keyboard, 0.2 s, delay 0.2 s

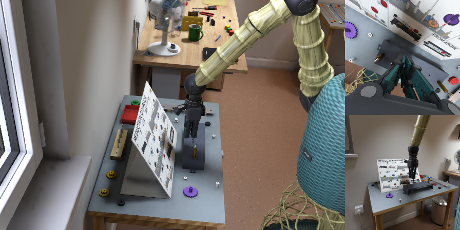R 140 994 1364, 1 100 0, -14 0 99, 5. Camera 1123, 4 55 83, 100 -7 0

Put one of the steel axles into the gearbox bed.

> f6 x5
